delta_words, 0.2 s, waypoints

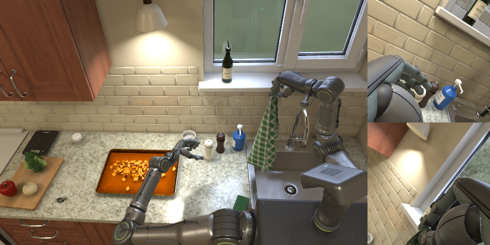R 334 788 1000, -34 85 41, -54 -53 65, 0, tips 17 45 149, 26 61 150, 4 58 150, -15 58 144, -33 60 130. L 1 1121 993, 88 44 15, 17 0 -99, 80, tips 18 -7 148, 25 -104 149, 5 -105 149, -15 -105 145, -32 -106 130. Camera 2292, -4 68 73, 100 7 0

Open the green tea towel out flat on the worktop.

R right 1 up 5 away 3 tipnear 2 cw 2 tipleft 2t501513496i499491497m500497498r500500500l500500500 L right 3 up 3 tipaway 0 close 8t500495500i500505500m500506500r500506500l500504500
